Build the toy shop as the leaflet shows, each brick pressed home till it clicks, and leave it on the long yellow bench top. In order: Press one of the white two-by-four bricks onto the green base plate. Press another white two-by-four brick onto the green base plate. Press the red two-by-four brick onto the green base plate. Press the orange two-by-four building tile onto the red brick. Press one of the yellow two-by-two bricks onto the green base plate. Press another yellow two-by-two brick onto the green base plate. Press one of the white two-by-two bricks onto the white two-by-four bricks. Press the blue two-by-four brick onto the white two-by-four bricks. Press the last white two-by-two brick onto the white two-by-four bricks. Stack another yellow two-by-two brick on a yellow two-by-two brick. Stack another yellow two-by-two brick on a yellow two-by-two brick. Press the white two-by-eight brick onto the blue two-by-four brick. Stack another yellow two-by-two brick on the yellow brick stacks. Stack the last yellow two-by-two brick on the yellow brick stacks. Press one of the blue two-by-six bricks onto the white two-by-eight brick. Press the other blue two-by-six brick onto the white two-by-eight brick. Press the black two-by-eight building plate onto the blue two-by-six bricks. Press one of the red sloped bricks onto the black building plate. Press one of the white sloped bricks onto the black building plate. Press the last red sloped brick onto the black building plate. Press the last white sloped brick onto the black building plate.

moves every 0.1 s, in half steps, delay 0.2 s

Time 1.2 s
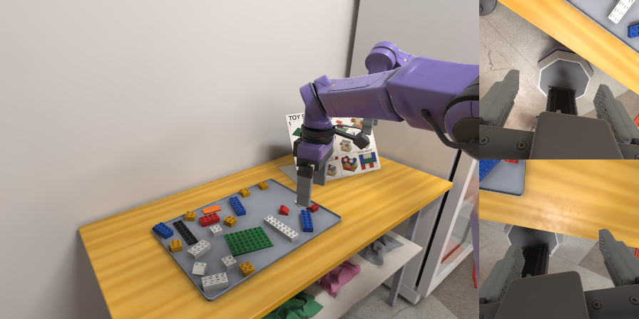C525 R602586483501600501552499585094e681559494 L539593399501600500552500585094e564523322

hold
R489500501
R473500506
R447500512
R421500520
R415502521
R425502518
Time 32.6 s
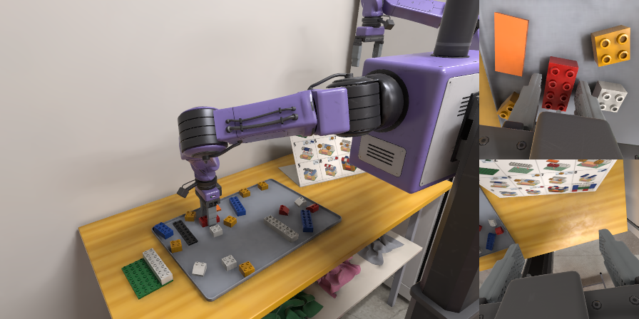C525 R615545548501600500588499548094e688513511 L469657463499600500548500413043e479554395

L500500500500500500470
hold
L500496500
L499476498
L496454493500498500500
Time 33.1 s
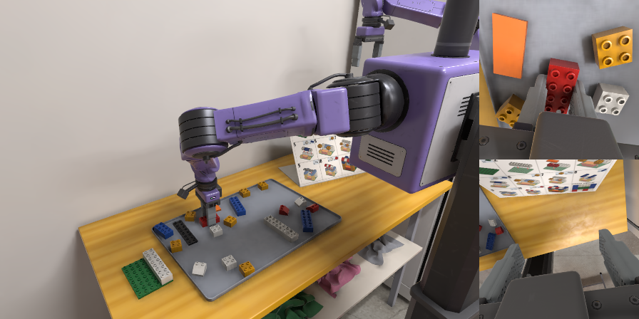C525 R615545548501600500588499548094e688513511 L469657463499600500548500412030e479554395

L481442471500488500500
L465446446500472500500
L448462426500446500500
L439478413499424498500
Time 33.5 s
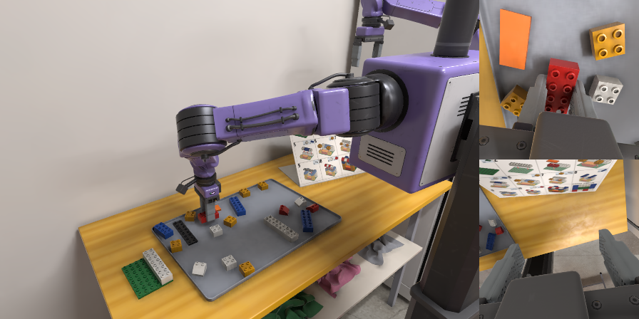C525 R615545548501600500588499548094e688513511 L467650460499600500551500414030e479550388

L430490402499410498500
L424494391499404498500
L417496384498402501500
L415496380498402501500
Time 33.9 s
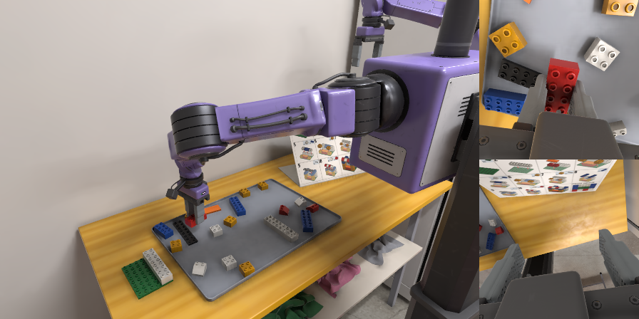C525 R615545547501600500588499548094e688513511 L457646445500600500583500444030e480547376

L413496379498404501500
L415494383500404500500
L423496394500404500500
L433498407500406500500
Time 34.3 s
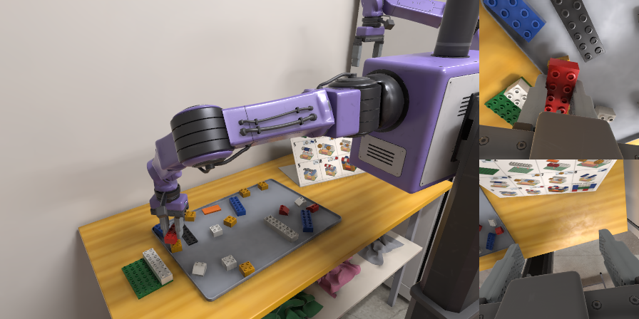C525 R615545547501600500588499548094e688513511 L443645423500600499600500498030e483545366

L442502418498416501500
L447508424498432501500
L454520436498456501500
L462528450
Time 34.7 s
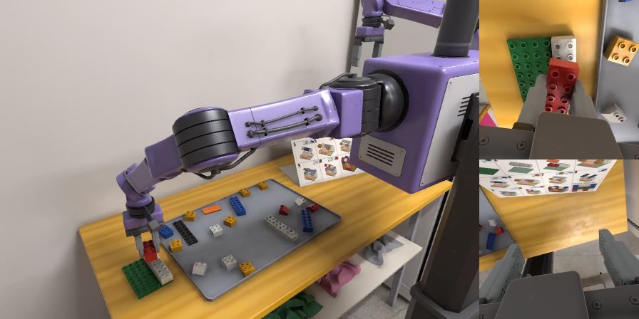C525 R615545547501600500588499548094e688513511 L432645407501600499587500550030e485545362

L477524472
hold
L498504497
hold
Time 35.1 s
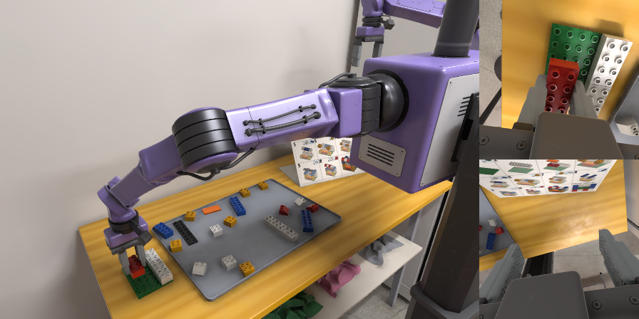C525 R615545547501600500588499548094e688513511 L427649399501600499579500562030e484546365

hold
L500514500
L500526500
L500534500
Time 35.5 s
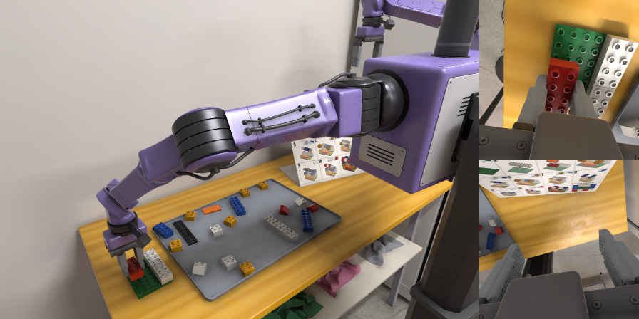C525 R615545548501600500588499548094e688513511 L427649399501600499579500562030e484546365

L498530501
L500522500
L500514500
hold
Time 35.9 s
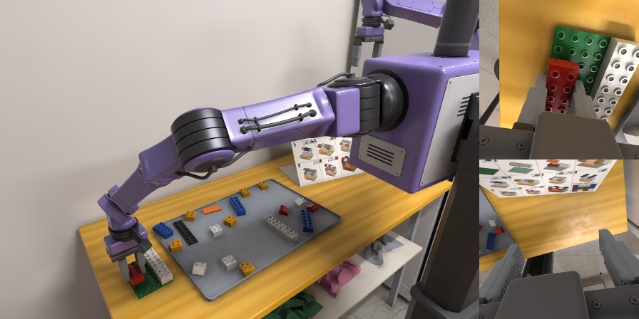C525 R615545548501600500588499548094e688513511 L426655399501600499579500561030e482548369

hold
hold
hold
L500510500
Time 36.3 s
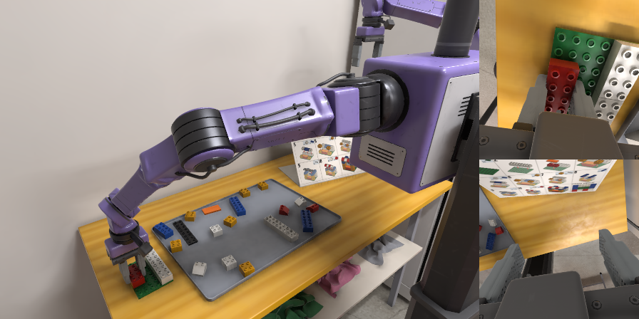C525 R615545548501600500588499548094e688513511 L426656399501600499579500562030e482548369

L500516500
L500524500
L500530500
L500530500
L500524500
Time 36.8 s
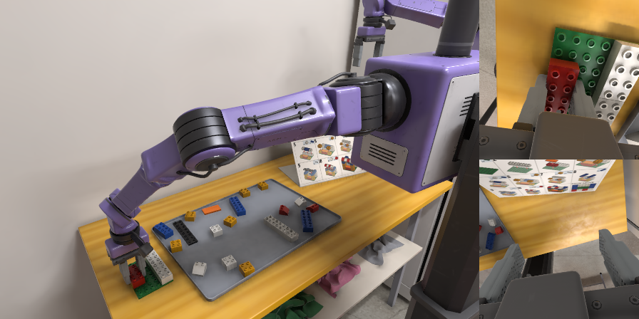C525 R616545547501600500588499548094e688513511 L426657399500600499579501562031e482548371

L499514498
L501504497
L501502497
hold
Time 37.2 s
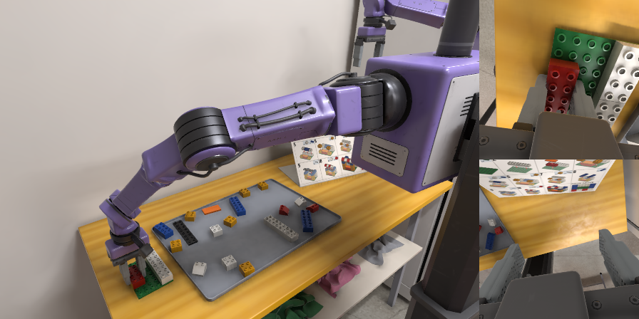C525 R616545548501600500588499548094e688513511 L426657399500600499579501562030e482548370

hold
hold
hold
L500502500499500498515
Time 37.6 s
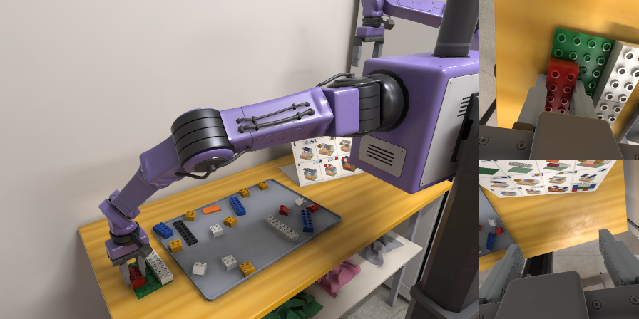C525 R615545548501600500588499548094e688513511 L426657399500600499579500561030e482548370

L500502500499500498510
hold
hold
L500494500
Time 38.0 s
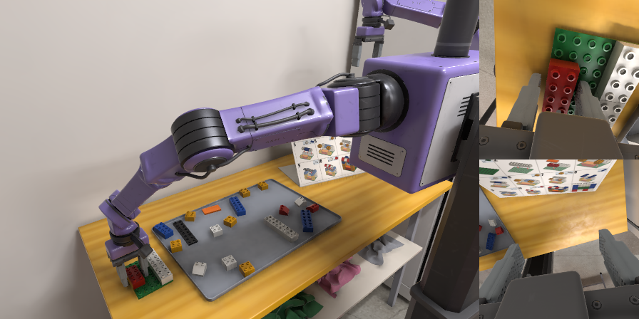C525 R615545547501600500588499548094e688513511 L426657399501600499579500561040e482548370

L501474502
L507452512
L526444550502504499500
L553450592502506499509
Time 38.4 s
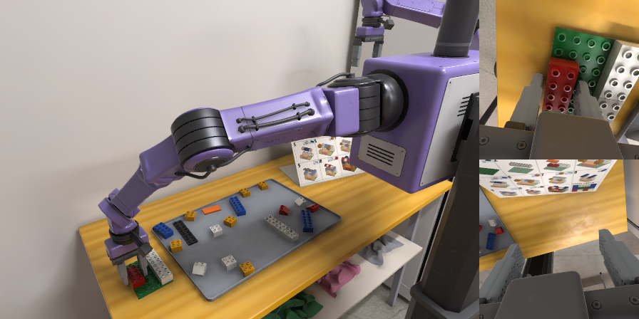C525 R615545548501600500588499548094e688513511 L427653399501600499579500561040e483547368

L572466629500510500500
L583482646500510500508
L586494651500512500500
L588498650500512500509
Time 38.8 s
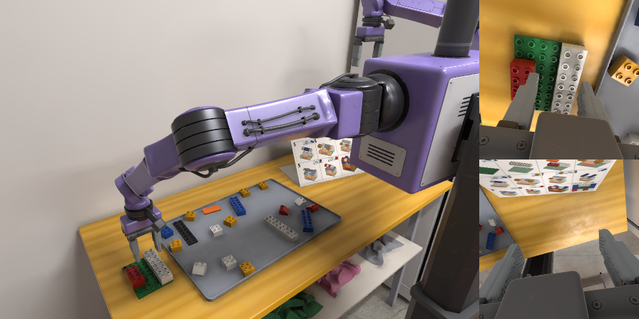C525 R615545547501600500588499548094e688513511 L437647418500600499582500558058e483546368

L589498647500512500500
L587496648500510500509e484508592
L587496648500510500500
L585498649502512499500
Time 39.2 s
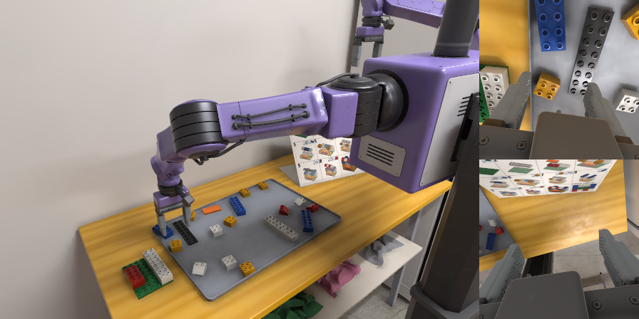C525 R615545547501600500588499548094e688513511 L451646443500600499585501552076e479546381

L584502648502512499500
L578506640502512499500e510514621
L561520610e515518599
L543530575e516526576
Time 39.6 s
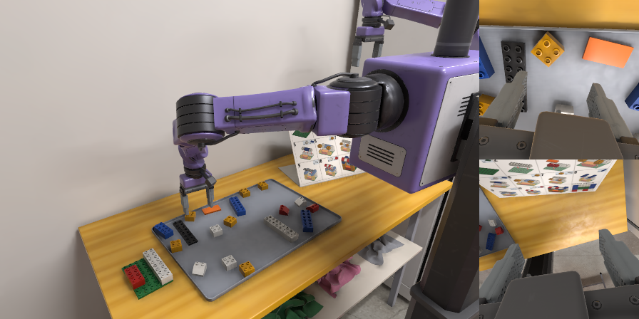C525 R615545548501600500588499548094e688513511 L465646468500600499589500546076e479547401

L522526538
hold
L501504502
hold
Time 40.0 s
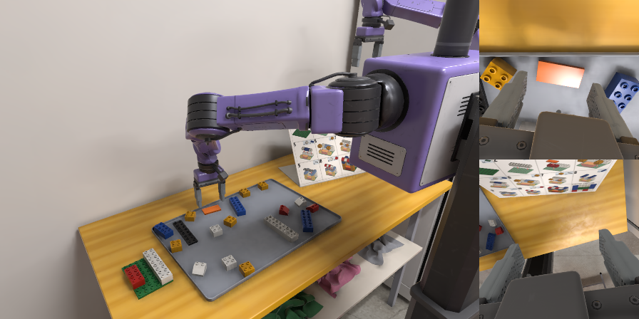C525 R615545548501600500588499548094e688513511 L471650478501600499589500545076e481550410

L499500498500502500500
L500500500
hold
L500502500
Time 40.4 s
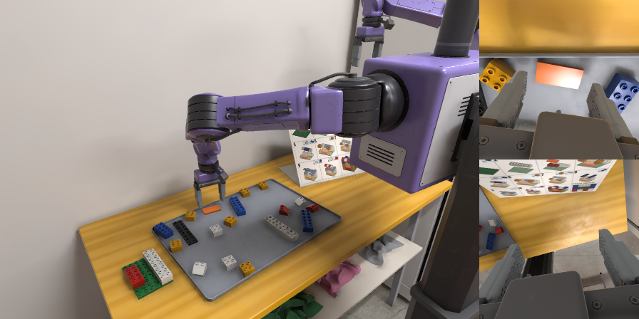C525 R615545548501600500588499548094e688513511 L470651478501600499590500544076e481551411

L500516500
L499532498
L499542498
L499538498
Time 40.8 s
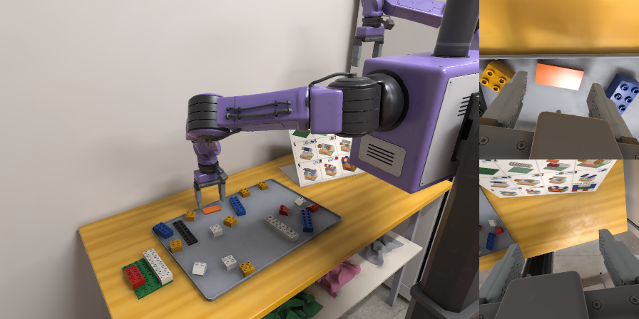C525 R615545547501600500588499548094e688513511 L471653478501600499590500544076e481552412

L500526500
L500512500500500500460
L499504498500500500460
L501500497500500500460
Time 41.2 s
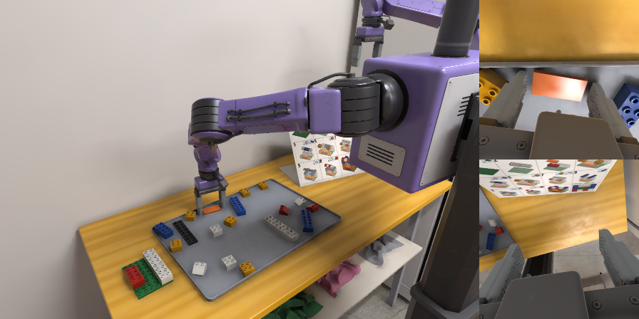C525 R615545548501600500588499548094e688513511 L470658478501600499590500544074e482554414

L502500499500500500490
L500496500500500500490
L499474498500500500490
L495450491500498500500e488476475
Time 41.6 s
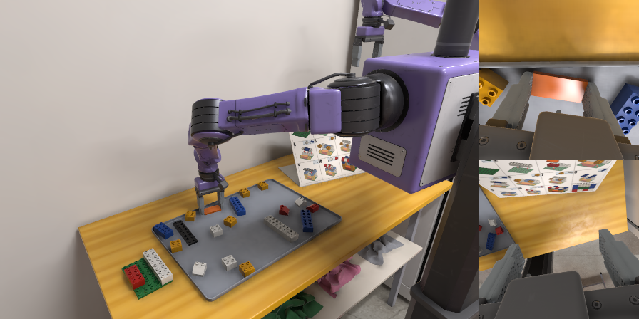C525 R615545548501600500588499548094e688513511 L471658478501600499590500544063e482554413

L480440465500486500500e482468444
L462446434500468500500e480470424
L444464403500442500500e482474404
L436482384500420500500e487480401
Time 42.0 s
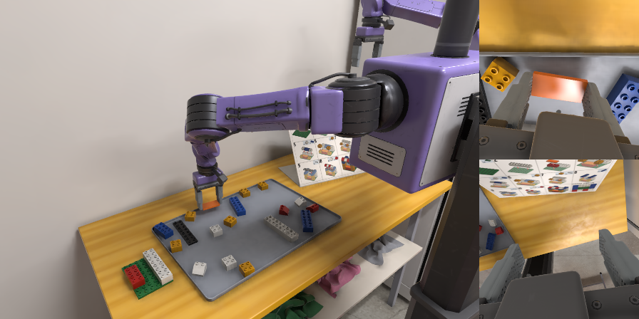C525 R615545548501600500588499548094e688513511 L468650474500600499586500550063e480549406

L427494369499406498500e495486395
L422496360499402498500e502490391
L417496351499404498500
L416496350500404500500
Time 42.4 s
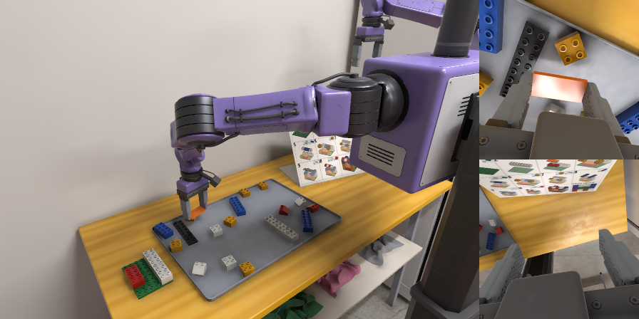C525 R615545547501600500588499548094e688513511 L459647456501600500558500582063e478547393

L415496351498404501500
L414498353498404501500
L419496362498402501500
L426496374500404500500
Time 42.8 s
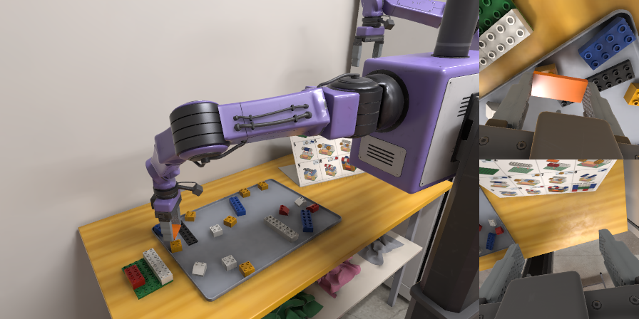C525 R615545547501600500588499548094e688513511 L443646428501600500497500600063e481545371

L436498389500412500500
L444506403500428500500
L455518422498454501500
L466530441
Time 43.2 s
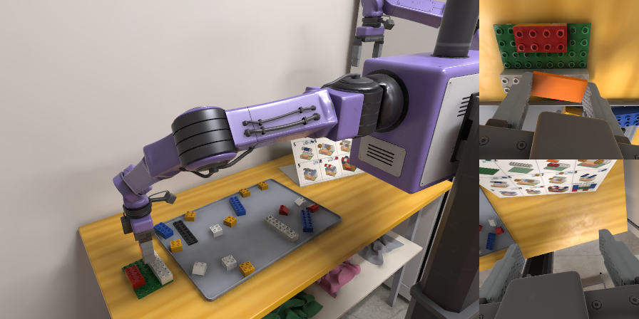C525 R615545547501600500588499548094e688513511 L432646408501600501446500584063e484545364

L481526467
hold
hold
hold
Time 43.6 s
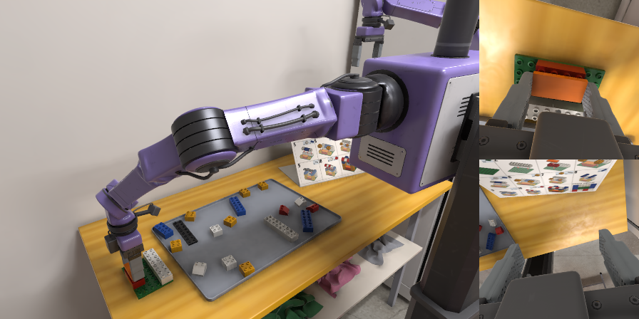C525 R615545548501600500588499548094e688513511 L428650401501600500439500579063e483546366

hold
hold
L498504501
L498508501
L500510500
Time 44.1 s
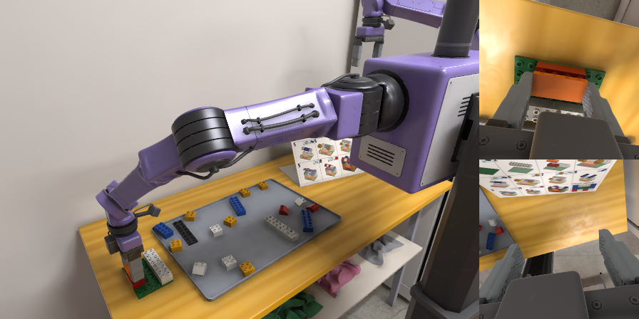C525 R615545547501600500588499548094e688513511 L428650401501600500439500579063e483546366

L500508500
hold
L500502500
hold
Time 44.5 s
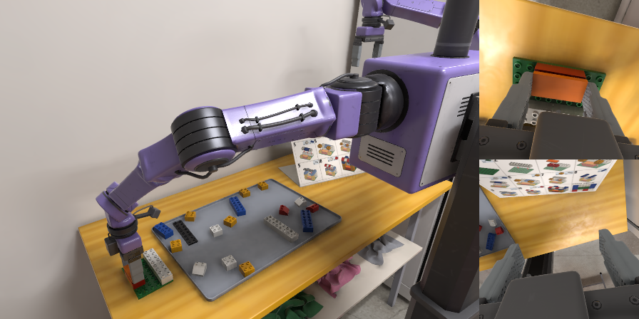C525 R615545548501600500588499548094e688513511 L428652401501600500439500579063e483546367

hold
L500508500
L500516500
L500524500
L500530500
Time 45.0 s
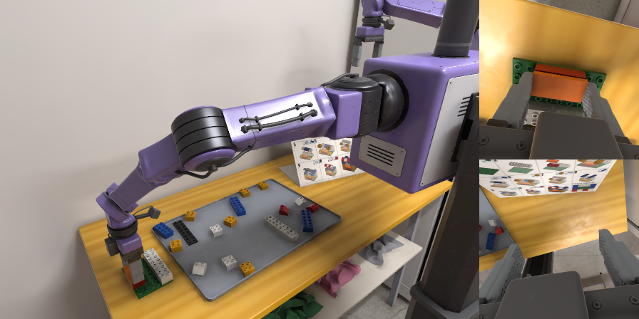C525 R616545547501600500588499548094e688513511 L428652401501600501439500579063e483546368

hold
hold
L502514499
L502504499
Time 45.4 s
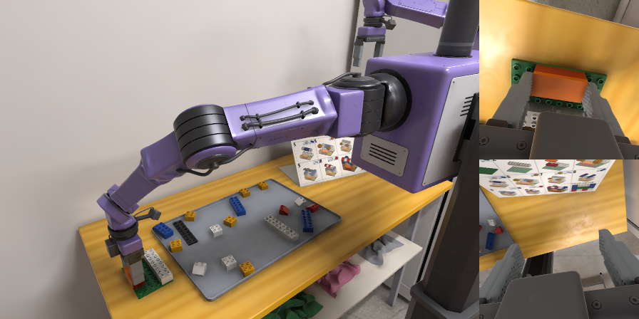C525 R616545547501600500588499548094e688513511 L428653401500600501439499579063e482547369

L502502499
hold
hold
hold
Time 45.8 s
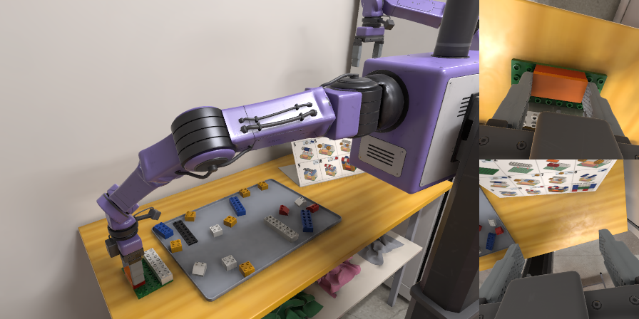C525 R615545547501600500588499548094e688513511 L428653401500600501439500579063e483547367

L500502500
hold
L500502500500500500514
L500502500500500500509
hold
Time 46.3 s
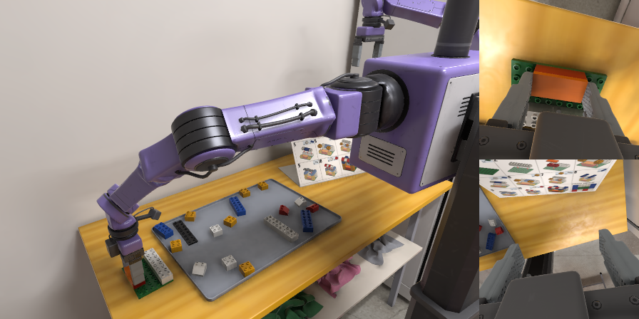C525 R615545548501600500588499548094e688513511 L428653401500600501439500579063e483547368

hold
L503486501
L505462504
L522446522500508500500
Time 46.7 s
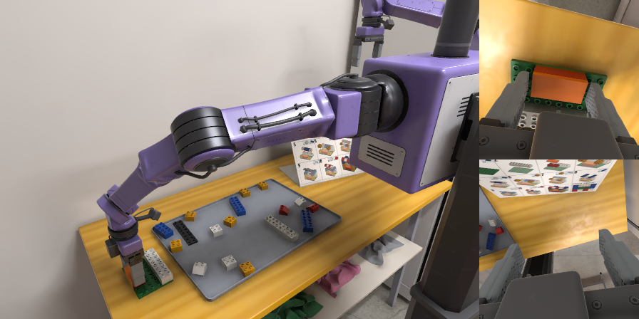C525 R615545548501600500588499548094e688513511 L428653401500600501439500579072e483547368

L552446551500526500500
L585464580499548498493
L607482602499566498500
L618496614499574498493
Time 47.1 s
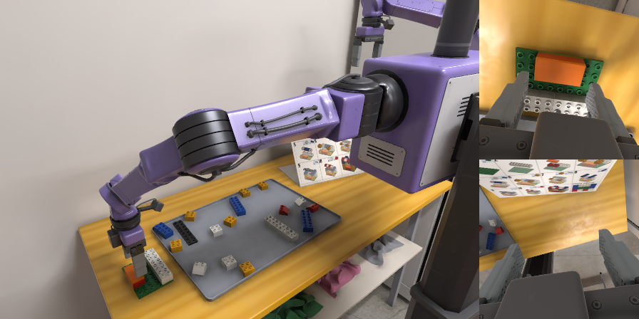C525 R615545547501600500588499548094e688513511 L431646404500600501442499582072e485546362

L625502618500576500500
L628504618500574500493
L627504617502574499500
L627504617501576497493
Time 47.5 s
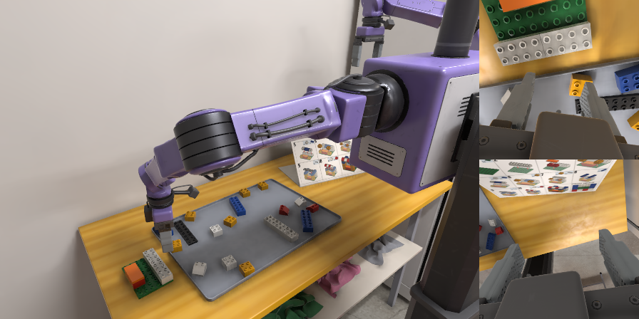C525 R615545548501600500588499548094e688513511 L449644422501600500480500598058e485545362

L624504616501580497500e477502585
L618506610499578498500e478506591
L608512600500572500500
L588520581502556499500
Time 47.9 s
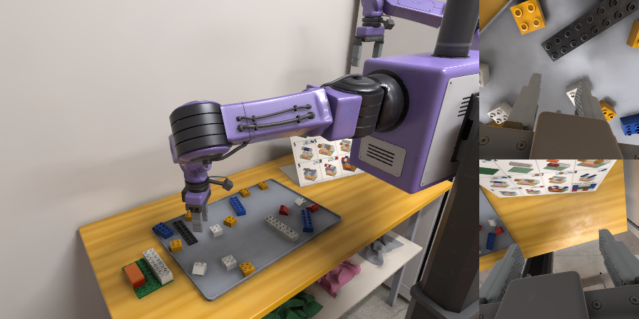C525 R615545547501600500588499548094e688513511 L473645443501600500530500595044e480545377

L564532560502532499500
L541532536
L520524519
hold
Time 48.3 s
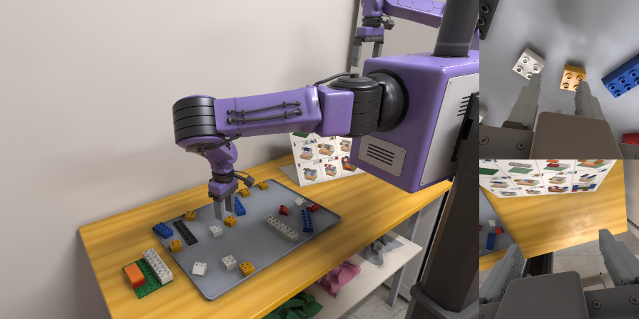C525 R615545548501600500588499548094e688513511 L487649457501600499557500582044e478547391

hold
L500498500
hold
hold
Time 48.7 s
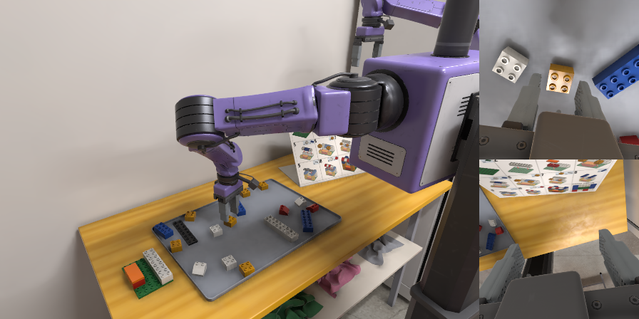C525 R615545548501600500588499548094e688513511 L488651458501600499558500582044e478547393

L500514500
L501528502500502500500
L500536500
L501532502
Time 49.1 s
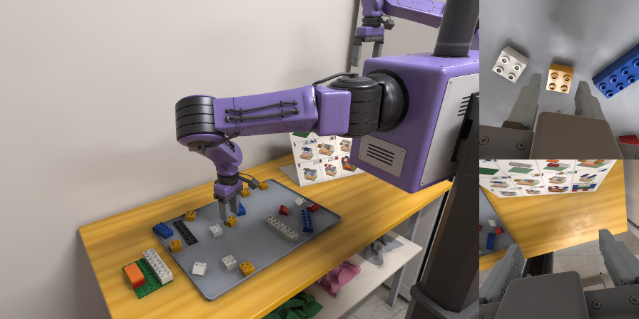C525 R615545548501600500588499548094e688513511 L489652458501600500557500582044e478548394

L500522500
L500510500500500500460
L501502497500500500460
L502500499500500500469
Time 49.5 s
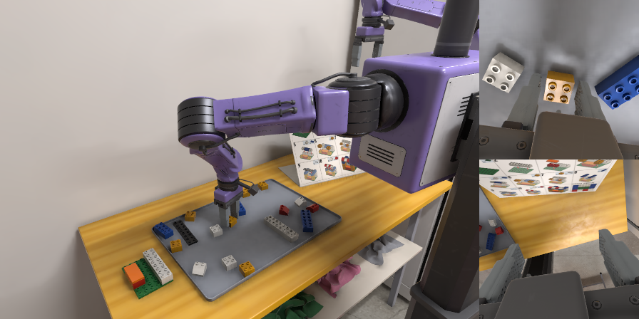C525 R615545548501600500588499548094e688513511 L489657459501600499558500581042e479549396

hold
L500496500
L499476498
L492454493
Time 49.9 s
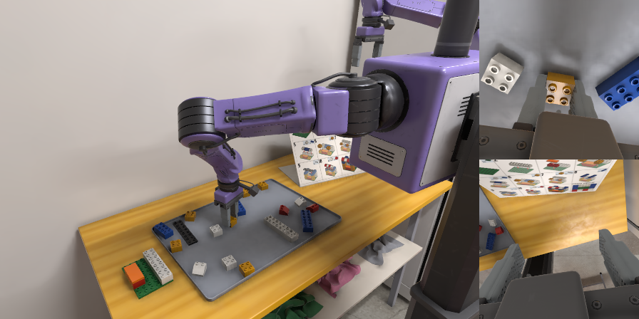C525 R615545548501600500588499548094e688513511 L489657459501600499558500581030e479549396

L461442472500504500500e498482441
L424444447500508500500e502484416
L391462422500512500500e507488404
L373478411500514500500e512492412
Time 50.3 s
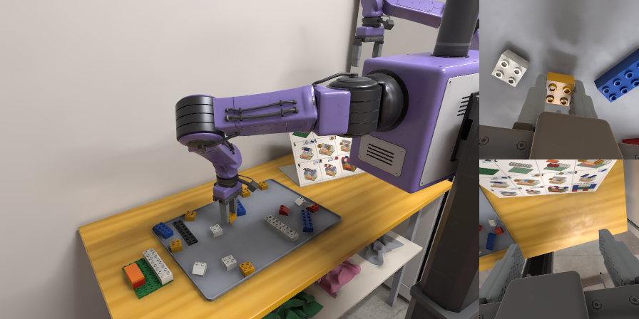C525 R615545548501600500588499548094e688513511 L485650456501600500559500581030e478547388

L367492408498516501500e514496428
L365496409498516501500
L366496406498516501500
L364496407500516500500
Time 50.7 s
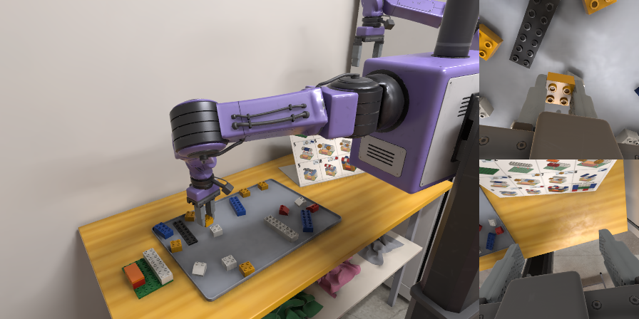C525 R615545547501600500588499548094e688513511 L464646442501600500566499575030e481545374

L364496407500516500500
L364496407500518500500
L368500407499518503500
L379506413499518503500
